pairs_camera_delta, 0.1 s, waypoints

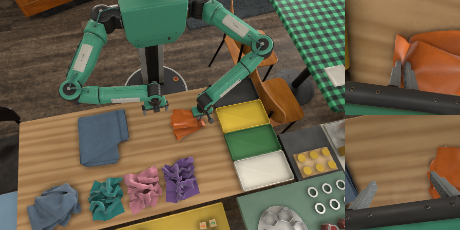R -94 -22 1304, -3 40 91, 97 -21 13, 110. L 161 14 1394, -4 41 91, -97 21 -13, 7. Base. Camera 1293, 3 -41 -91

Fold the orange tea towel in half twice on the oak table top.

R: position x=+0 y=+0 z=+0 rotation rx=+0.0 ry=+0.0 rz=+0.0 | L: position x=+0 y=+0 z=+1 rotation rx=+0.3 ry=+0.2 rz=+0.0 grip=-1 | base forward=+0 left=+0 turn_left=+0.0
